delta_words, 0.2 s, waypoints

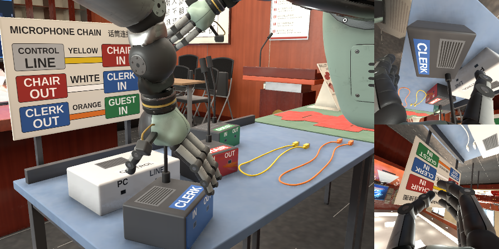R -49 -22 993, -78 60 16, 0 25 -97, 4, tips 0 -12 145, 23 10 147, 0 10 147, -23 10 147. L -32 241 604, 10 96 24, -93 0 38, 126, tips 0 88 137, 23 -86 139, 0 -86 139, -23 -86 139. Base. Camera 1135, 0 22 97, 100 0 0

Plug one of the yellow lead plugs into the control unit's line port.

R right 0t500500500i500500500m500500500r500500500 L left 1 up 4 near 1 tipaway 0t500500499i500499501m500500500r500500500 B500500500
